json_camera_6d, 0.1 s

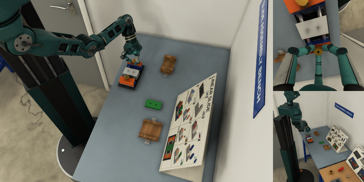R -14 -175 1366, 6 54 84, -44 -74 51, 24, tips 0 -21 152, 17 10 152, -18 10 152. Base. Camera 1128, -6 -54 -84
{"arm": {"position": [-0.014, -0.175, 1.366], "rotation": [-0.895, 0.402, -0.195, -0.443, -0.740, 0.506], "gripper": 0.024, "thumb": [0.000, -0.021, 0.152], "index": [0.017, 0.010, 0.152], "middle": [-0.018, 0.010, 0.152]}, "base": [0.000, 0.000, 0.000]}

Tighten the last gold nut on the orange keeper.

{"arm": {"position": [-0.014, -0.174, 1.366], "rotation": [-0.566, 0.714, -0.413, -0.822, -0.451, 0.347], "gripper": 0.027, "thumb": [0.000, -0.023, 0.152], "index": [0.018, 0.010, 0.152], "middle": [-0.019, 0.011, 0.151]}, "base": [0.000, 0.000, 0.000]}
